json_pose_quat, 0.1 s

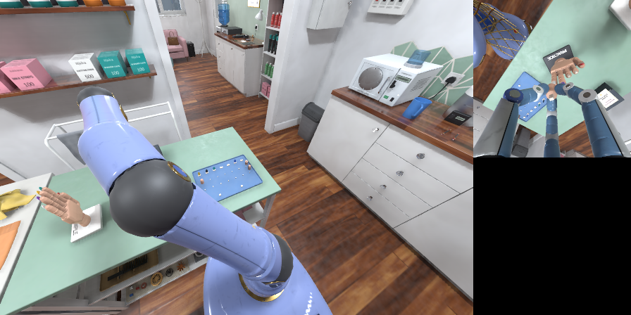R 468 258 299, 0 -1 -100, 98 21 0, 13, tips 0 -15 147, 11 7 147, -13 7 146. Base. Camera 12 117 731, 62 -30 -72, -43 -90 0
{"arm": {"position": [0.468, 0.258, 0.299], "rotation": [0.003, 0.630, 0.777, -0.003], "gripper": 0.013, "thumb": [0.000, -0.015, 0.147], "index": [0.011, 0.007, 0.147], "middle": [-0.013, 0.007, 0.146]}, "base": [0.000, 0.000, 0.000]}

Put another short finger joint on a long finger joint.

{"arm": {"position": [0.497, 0.275, 0.286], "rotation": [-0.002, 0.633, 0.774, 0.000], "gripper": 0.000, "thumb": [0.000, -0.006, 0.143], "index": [0.001, 0.001, 0.141], "middle": [-0.002, 0.001, 0.141]}}
